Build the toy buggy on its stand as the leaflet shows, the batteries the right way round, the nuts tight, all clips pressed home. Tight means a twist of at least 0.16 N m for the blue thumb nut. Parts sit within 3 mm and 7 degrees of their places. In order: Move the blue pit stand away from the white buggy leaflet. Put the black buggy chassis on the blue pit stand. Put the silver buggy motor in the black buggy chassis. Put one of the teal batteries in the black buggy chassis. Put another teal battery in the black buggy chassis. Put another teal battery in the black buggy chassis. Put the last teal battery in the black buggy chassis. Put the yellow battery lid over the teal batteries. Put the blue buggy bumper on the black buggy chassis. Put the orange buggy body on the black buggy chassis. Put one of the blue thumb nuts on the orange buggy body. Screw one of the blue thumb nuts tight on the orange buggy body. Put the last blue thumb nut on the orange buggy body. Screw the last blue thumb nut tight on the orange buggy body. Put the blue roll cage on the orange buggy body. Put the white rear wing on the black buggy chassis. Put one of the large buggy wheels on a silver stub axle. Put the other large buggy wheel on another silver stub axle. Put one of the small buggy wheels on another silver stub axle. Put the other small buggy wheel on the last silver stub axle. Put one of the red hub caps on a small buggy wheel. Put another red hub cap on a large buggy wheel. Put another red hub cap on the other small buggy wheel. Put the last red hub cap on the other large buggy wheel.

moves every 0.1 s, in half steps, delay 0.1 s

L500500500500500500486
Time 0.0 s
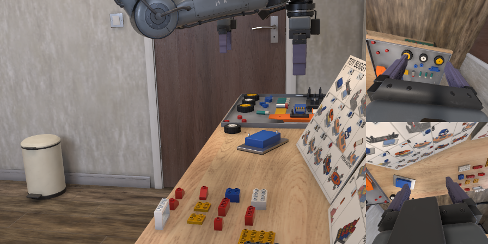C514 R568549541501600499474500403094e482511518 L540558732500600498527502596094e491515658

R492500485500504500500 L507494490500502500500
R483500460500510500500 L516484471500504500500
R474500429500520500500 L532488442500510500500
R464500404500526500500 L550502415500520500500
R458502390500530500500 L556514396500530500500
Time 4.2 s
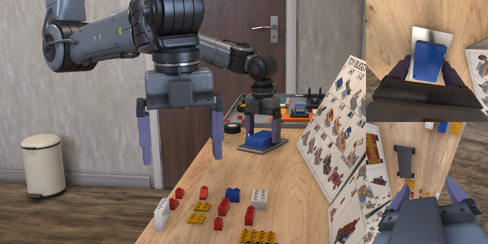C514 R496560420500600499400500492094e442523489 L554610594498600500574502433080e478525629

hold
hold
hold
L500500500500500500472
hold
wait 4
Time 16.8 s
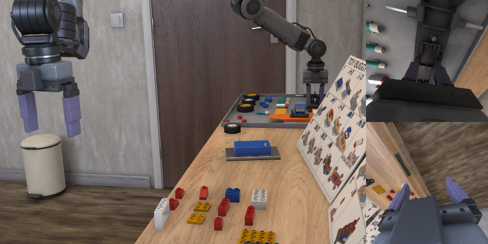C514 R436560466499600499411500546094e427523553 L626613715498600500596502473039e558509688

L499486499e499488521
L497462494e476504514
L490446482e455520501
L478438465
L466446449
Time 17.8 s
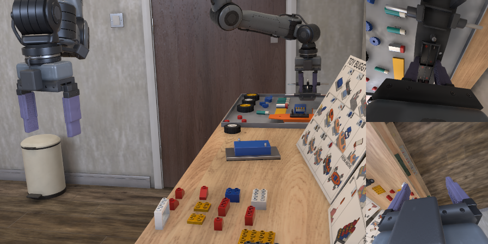C514 R436560466499600499411500546094e426523553 L613596696499600500596501473039e536520680

L448492424e444518445
L447490423e446514441
L447488423500498500500e444510442
L448490424500496500500e443504452
L448492427499488501500
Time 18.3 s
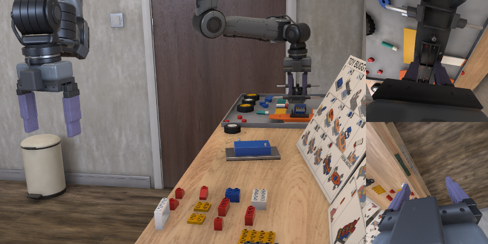C514 R436560466499600499411500546094e426523553 L596593672499600500597501474039e516524662

L451492427499476501500
L449492425500466500500
L448494427500458500500
L447494428500452500500
L450494431500450500500e456484530
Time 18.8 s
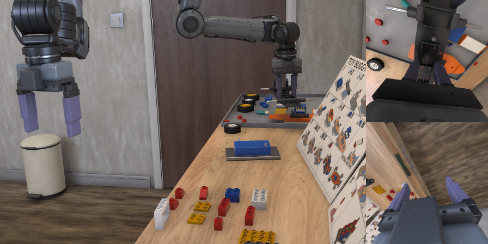C514 R436559466499600499411500546094e426523553 L583591653498600500600502500039e502522659

L452498431499448499500e470484541
L454502435497446500500
L455504436499446501500
L457506435500446500500
L460504438500448500500
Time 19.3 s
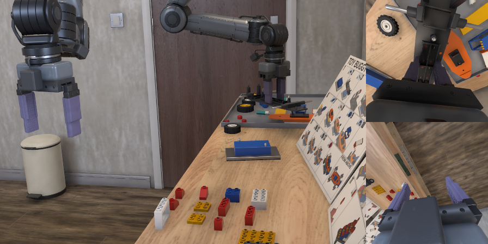C514 R436560466499600499411500546094e426523553 L569591633499600499587502550039e493518670

L457500441500448500500
L455500436499446499500
L455504434499446499500
L455506431499448501500
L454506427499450501500
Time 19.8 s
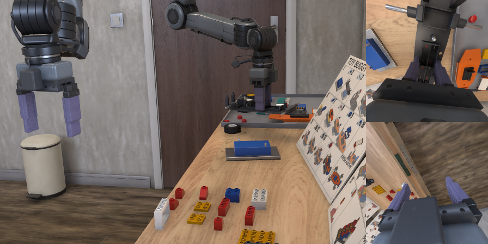C514 R436560466499600499411500546094e426523553 L557592615500600499550501587039e500517682

L452508425500454500500
L452510431500460500500
L461508442499470501500
L472504460499480501500
L484500479500490500500
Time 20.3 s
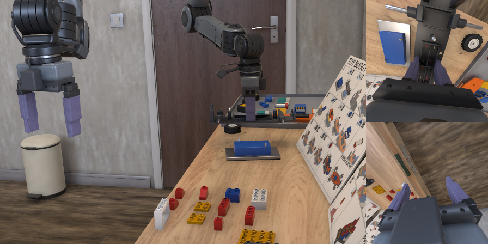C514 R436559466499600499411500546094e426523553 L544595595500600499511501599039e512521678

L496500493
hold
hold
hold
L500498500
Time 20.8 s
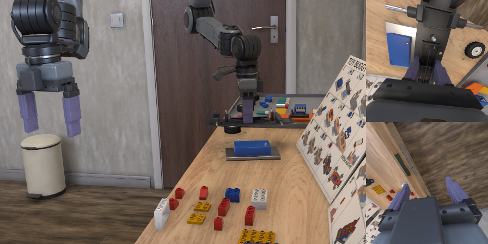C514 R436560466499600499411500546094e427523553 L542595592500600499506501600039e513521677

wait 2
L499500477
L498502452
L498504427499500499500
L494508418
L495512429
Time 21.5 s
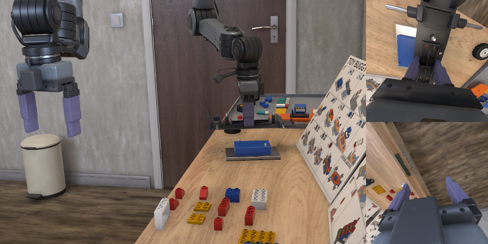C514 R436559466499600499411500546094e426523553 L542596580501600499506501600039e518524665

L497514448
L498520473
L498522490
hold
L500502500
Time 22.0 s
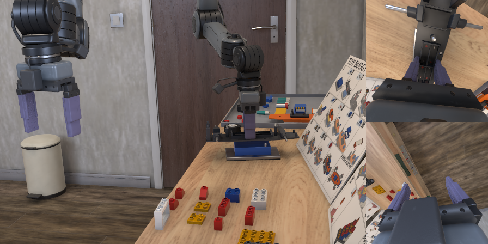C514 R436560466499600499411500546094e426523553 L541601571501600498506502600039e519525657

hold
hold
hold
L503500500500498500500
L504502501
L503504500
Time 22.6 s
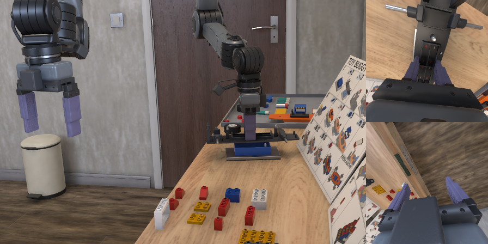C514 R436560466499600499411500546094e427523553 L541602571501600498505502600039e519525657

L500506500
L500506497
L501504499
L500502500
hold
hold
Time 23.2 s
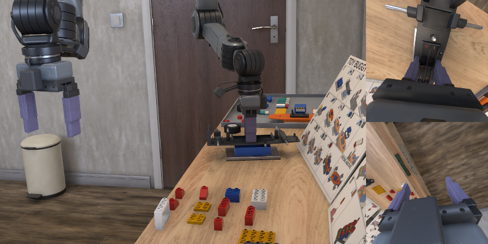C514 R436560466499600499411500546094e427523553 L541603571501600498506502600039e519525656

L500504500
L500508500500500497500
L500514500
L500514500500500500500
L501504499
hold
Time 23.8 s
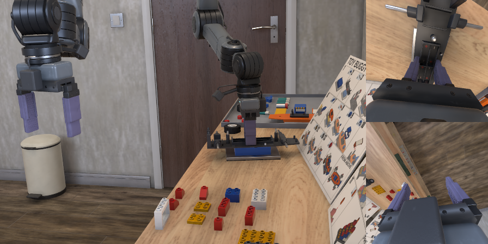C514 R436560466499600499411500546094e427523553 L541605571501600498506501600039e519525656

hold
L500498500500500500500
hold
hold
hold
L500500500500500500515
L500500500500500500511
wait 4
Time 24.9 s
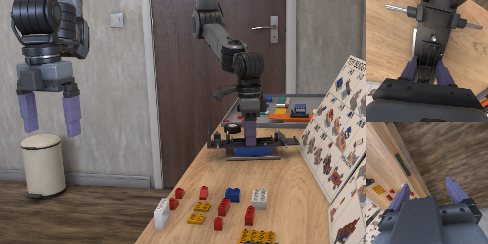C514 R436559466499600499411500546094e427523553 L541605571501600498506502600052e519525656

hold
hold
L501492501
L500474508
L498460526499504499500
L496460560500516500500
